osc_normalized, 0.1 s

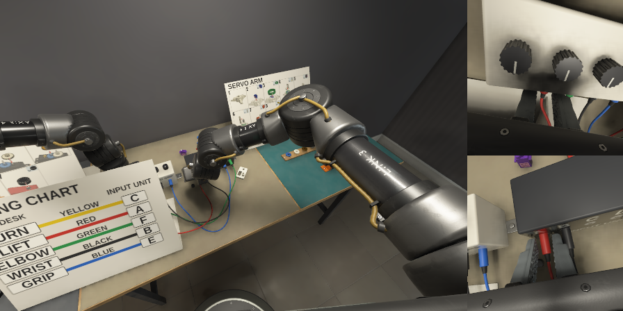R 575 107 44, 51 29 -81, 33 -94 -12, 21. L 504 300 44, -9 -16 -98, 34 -93 12, 21. Base. Camera 129 -6 630, 67 -5 -74, -7 -100 0

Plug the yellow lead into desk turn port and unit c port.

[-0.003, -0.003, 0.021, 0.000, 0.000, 0.000, 0.53, -0.002, 0.001, 0.018, 0.000, 0.000, 0.000, 0.54, 0.000, 0.000, 0.000]
